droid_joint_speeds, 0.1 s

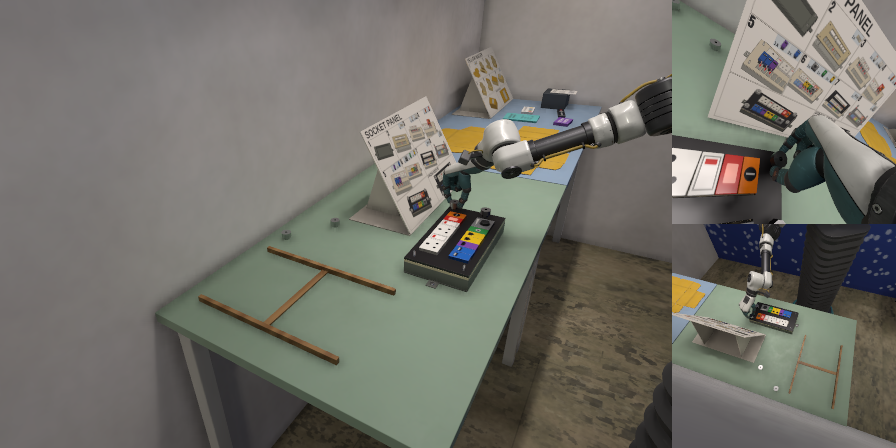R joints -12 54 70 23 -43 62, 316 -691 69, 0 0 -100, 53 -85 0, 12, tips 17 28 125, 15 64 126, 7 45 69, -10 42 62, -21 41 56. Torso joints 454. Base. Camera 667 354 599, -2 -87 -48, -100 5 -4

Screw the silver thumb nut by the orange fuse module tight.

[0.00, 0.00, 0.00, 0.00, 0.00, 0.00, 0.84, -0.028, 0.001, -0.007, 0.013, 0.002, -0.008, 0.000, 0.000, 0.000, 0.000, 0.000, 0.000, 0.000, 0.000, 0.000, 0.000, 0.000, 0.000, 0.00]
